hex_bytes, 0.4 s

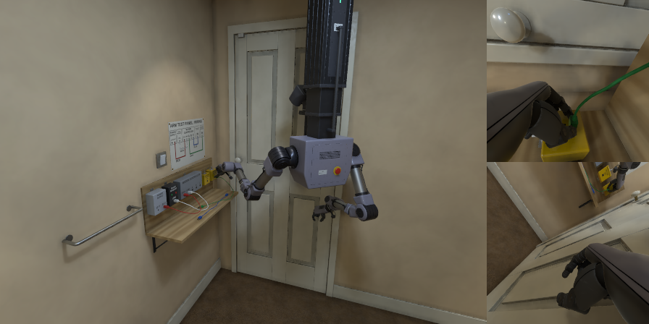R 539 855 1717, 6 90 42, -93 -11 36, 15, tips 14 25 124, 22 67 126, 5 43 74, -11 40 66, -27 38 59. L -213 579 1918, -72 62 32, -28 17 -95, 3, tips 14 -33 124, 21 -56 125, 5 -45 62, -12 -43 56, -28 -40 51. Base. Camera 1532, 0 24 97, 100 0 0

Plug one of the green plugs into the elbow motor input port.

800800800800800800D7180080080080080080080080080080080080080080080083A8027BC800800800FFF800800800800800800800800800800800800800800800800800800
